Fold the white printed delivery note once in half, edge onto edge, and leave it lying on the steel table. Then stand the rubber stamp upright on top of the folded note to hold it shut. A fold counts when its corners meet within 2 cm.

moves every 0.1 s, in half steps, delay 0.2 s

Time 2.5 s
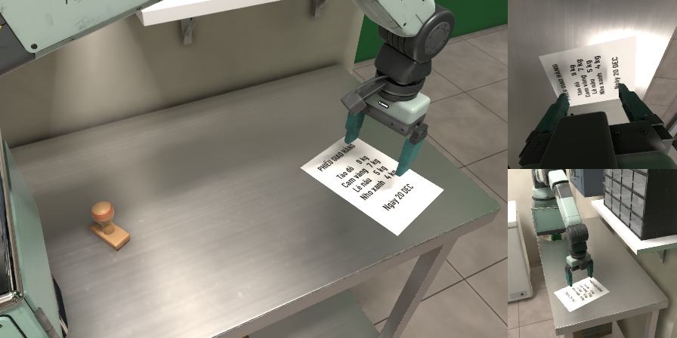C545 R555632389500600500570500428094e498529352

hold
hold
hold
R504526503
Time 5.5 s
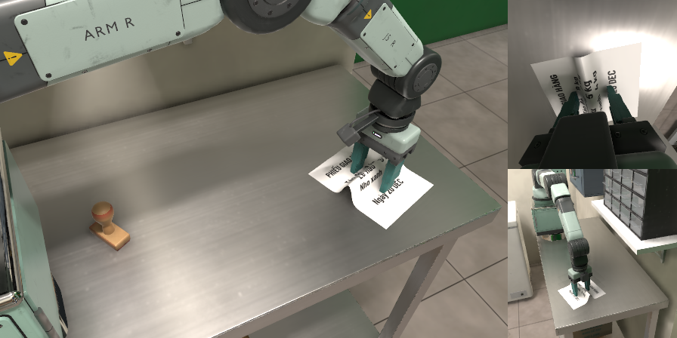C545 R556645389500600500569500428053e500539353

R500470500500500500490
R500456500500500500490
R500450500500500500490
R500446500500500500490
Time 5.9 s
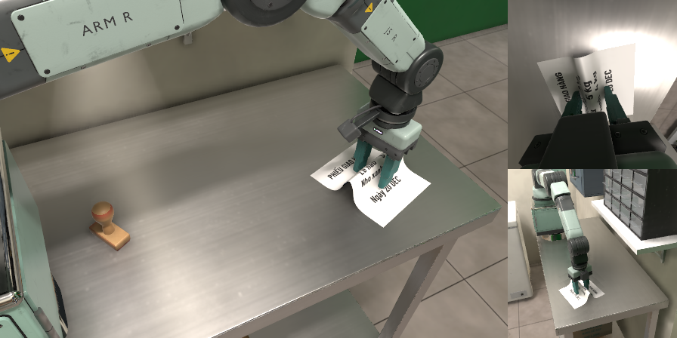C545 R556642389500600500569500428043e499535352

R500448500500500502490
R500458500500500502490
R500474500500500500490
R500488500500500500490
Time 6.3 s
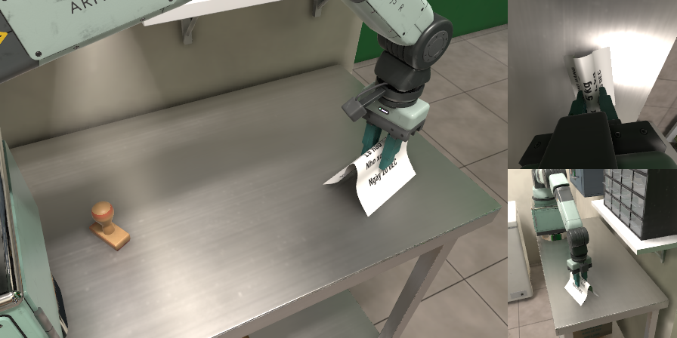C545 R556631389500600500569500428023e498528351

R500496500500500500493
R500500500500500500493
hold
hold
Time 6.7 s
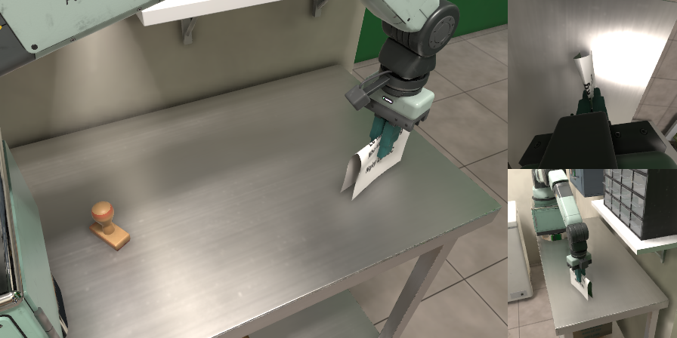C545 R556628389500600500569500428006e498526351

hold
hold
hold
hold
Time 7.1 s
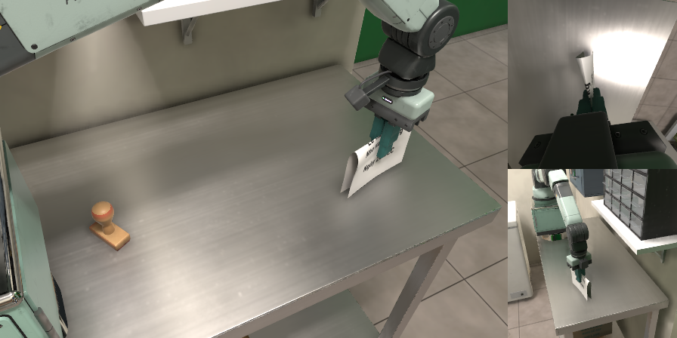C545 R556629389500600500569500428006e498526351

hold
hold
hold
hold
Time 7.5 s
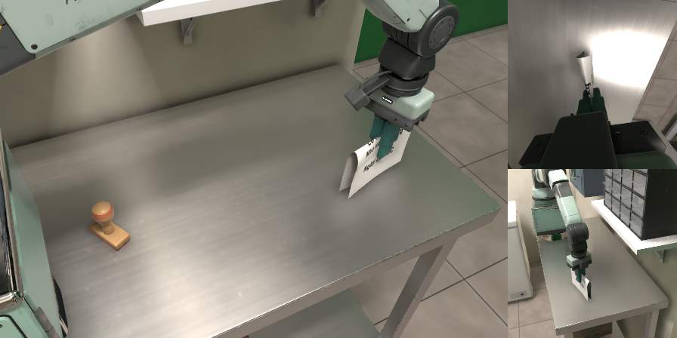C545 R556629389500600500569500428006e498526351

hold
hold
hold
hold
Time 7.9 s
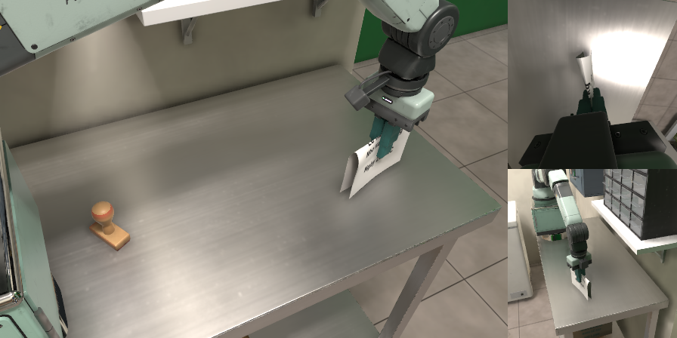C545 R556629389500600500569500428006e498526351

hold
hold
hold
hold
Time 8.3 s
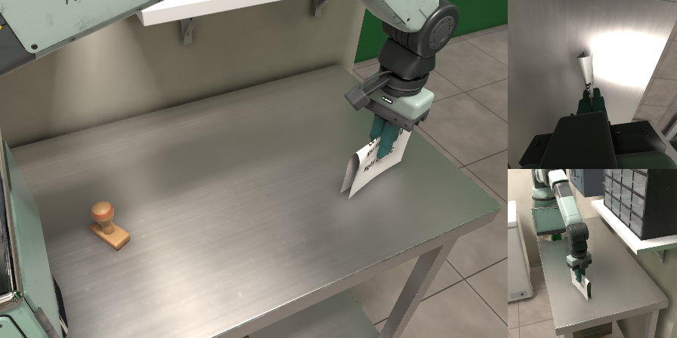C545 R556629389500600500569500428006e498526351

hold
hold
hold
hold
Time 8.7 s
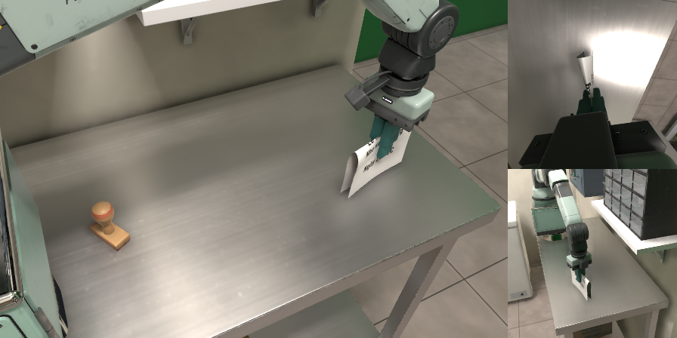C545 R556629389500600500569500428006e498526351

hold
hold
hold
hold
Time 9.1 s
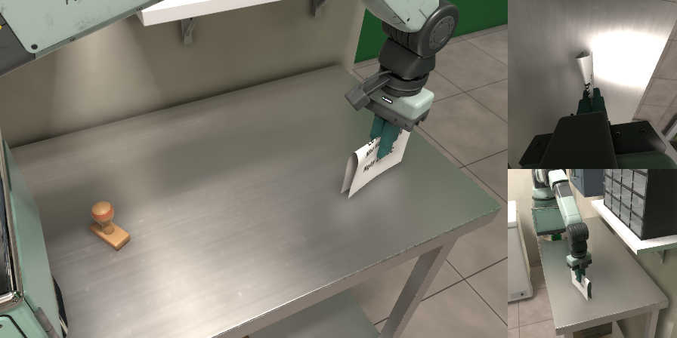C545 R556629389500600500569500428006e498526351

hold
hold
hold
hold
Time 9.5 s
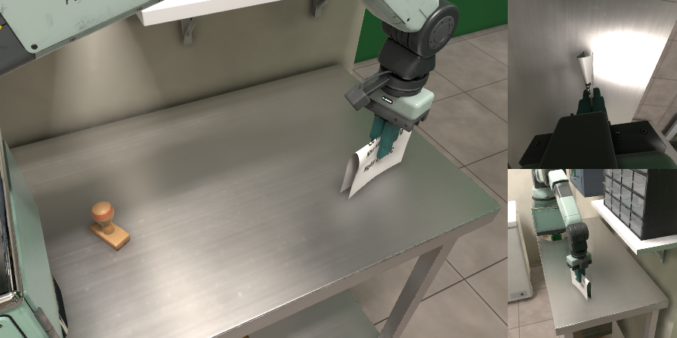C545 R556629389500600500569500428006e498526351

hold
hold
hold
hold
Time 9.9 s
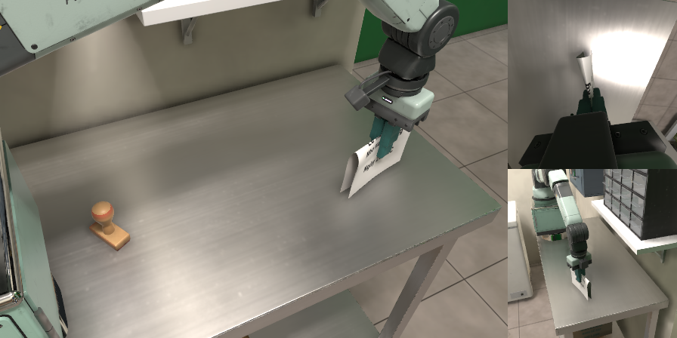C545 R556629389500600500569500428006e498526351

hold
hold
hold
hold
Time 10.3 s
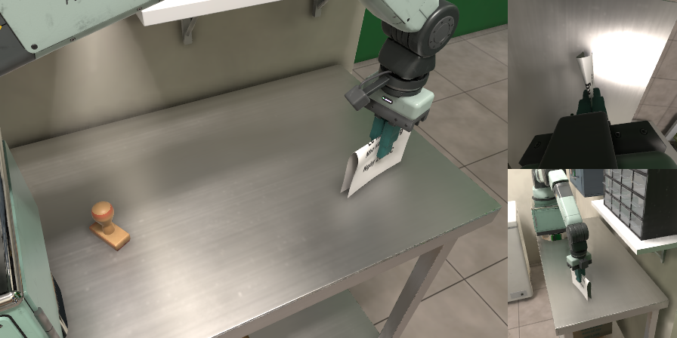C545 R556629389500600500569500428006e498526351

hold
hold
hold
hold
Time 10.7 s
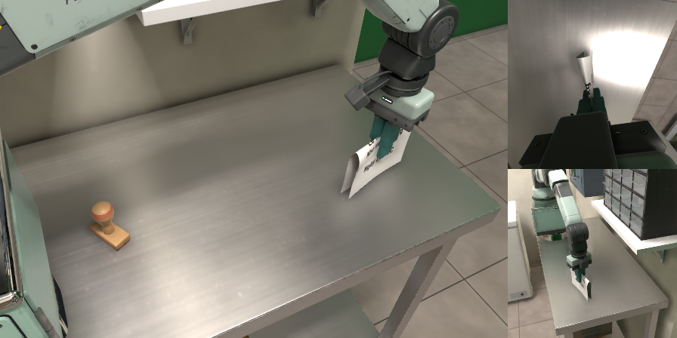C545 R556629389500600500569500428006e498526351

hold
hold
hold
hold
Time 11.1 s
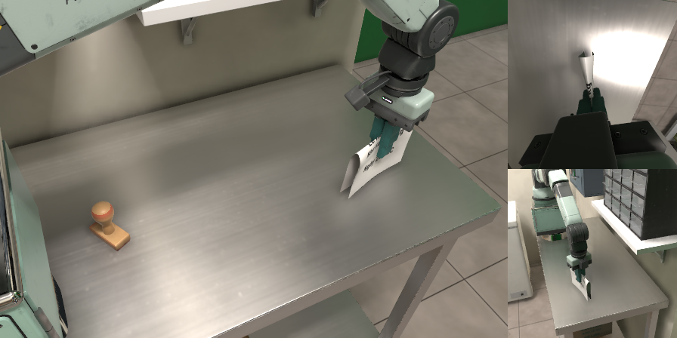C545 R556629389500600500569500428006e498526351

hold
hold
hold
hold
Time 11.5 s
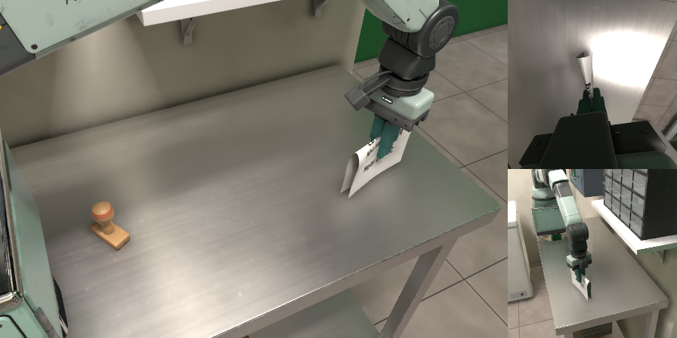C545 R556629389500600500569500428006e498526351

hold
hold
hold
hold
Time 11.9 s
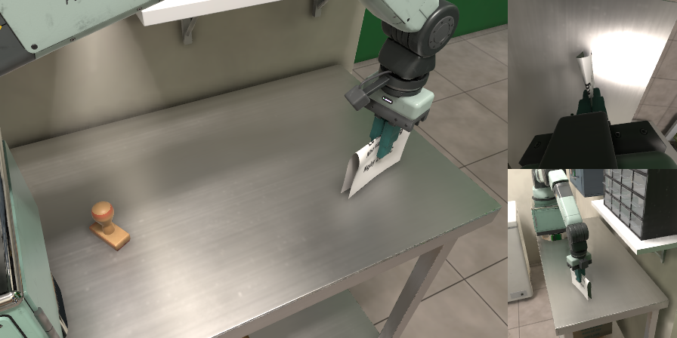C545 R556629389500600500569500428006e498526351

hold
hold
hold
hold
